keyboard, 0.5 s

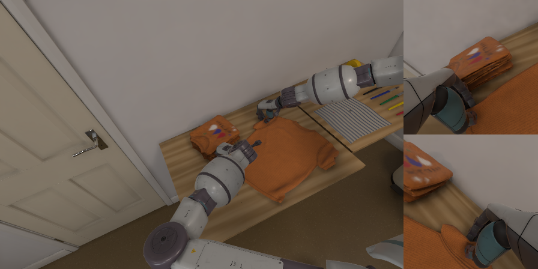R 219 913 815, 0 100 0, -62 0 78, 6, tips 22 47 151, 30 72 153, 6 75 153. L -15 914 562, -3 100 3, 69 4 -73, 10, tips 23 -46 151, 30 -75 153, 6 -77 153. Base. Camera 1734, -13 77 63, 99 16 0

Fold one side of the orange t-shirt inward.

R> d1 f1 s1 x3 thumb 1 5 0 index 0 -3 -1 middle 0 -1 0 L> d1 s2 x10 thumb 0 -12 -4 index 0 10 -3 middle 0 6 -2
